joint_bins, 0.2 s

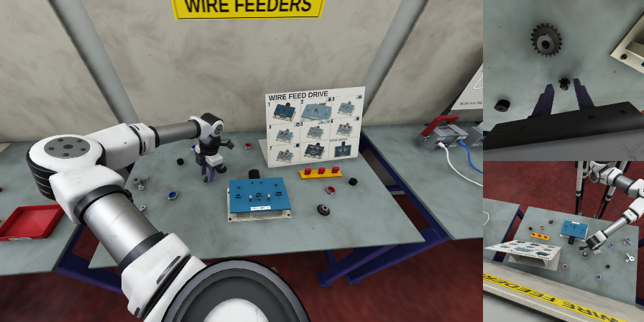R joints -54 105 108 102 81 83 9, 714 101 30, -14 18 -97, -79 -62 0, 38. Torso joints 605. Base. Head -4 47. Camera 250 -5 597, 68 -5 -73, -7 -100 0

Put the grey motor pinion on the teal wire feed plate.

94 118 114 147 132 94 139 89 128 128 128 128 128 128
